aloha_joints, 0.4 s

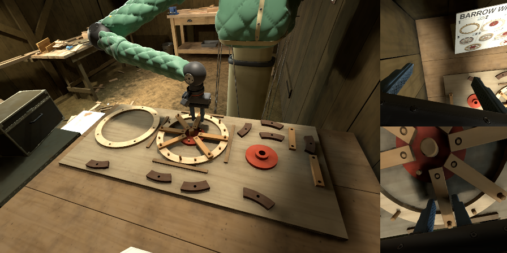R joints 64 46 -98 127 -121 81 79, 517 -121 44, 0 0 -100, 10 -99 0, 31. L joints 120 -23 128 82 66 63 119, 947 374 431, 20 2 -98, -24 -97 -7, 110. Torso joints 871. Camera 1092 141 531, -68 -36 -64, -40 91 -9
[2.100, -0.395, 2.238, 1.423, 1.146, 1.093, 2.071, 1.00, 1.116, 0.797, -1.706, 2.212, -2.117, 1.407, 1.380, 0.28, 0.871]

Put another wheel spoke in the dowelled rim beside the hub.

[2.098, -0.393, 2.238, 1.421, 1.146, 1.093, 2.070, 1.00, 1.143, 0.690, -1.676, 2.217, -2.073, 1.476, 1.474, 0.32, 0.872]
